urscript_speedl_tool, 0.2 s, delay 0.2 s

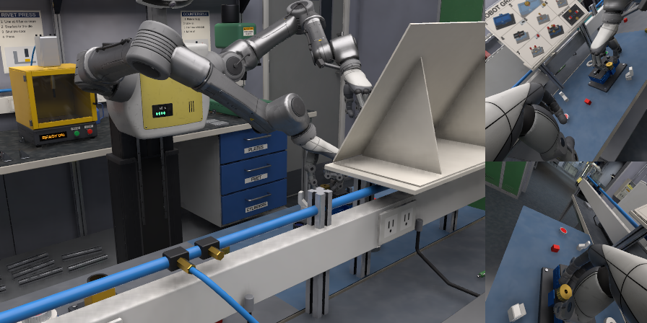R 205 415 1204, -1 100 -1, 98 1 19, 29, tips 15 28 134, 26 73 136, 7 74 135, -11 43 71. L 340 287 1477, 0 100 0, -31 0 95, 12, tips 16 -31 122, 18 -71 123, 7 -47 80, -11 -43 71. Camera 501, 0 27 96, 100 2 0

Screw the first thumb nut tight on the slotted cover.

speedl(in_tool([0.001, 0.002, 0.000, 0.00, -0.01, -1.26]), a=5) # right
rq_move(183) # right
set_thumb([0.000, 0.000, 0.000]) # right
set_index([0.000, 0.000, 0.000]) # right
set_middle([0.000, 0.000, 0.000]) # right
set_ring([0.000, 0.000, 0.000]) # right
speedl(in_tool([0.001, -0.001, 0.000, 0.00, 0.00, 0.00]), a=5) # left
rq_move(226) # left
set_thumb([0.000, 0.000, 0.000]) # left
set_index([0.000, 0.000, 0.000]) # left
set_middle([0.000, 0.000, 0.000]) # left
set_ring([0.000, 0.000, 0.000]) # left
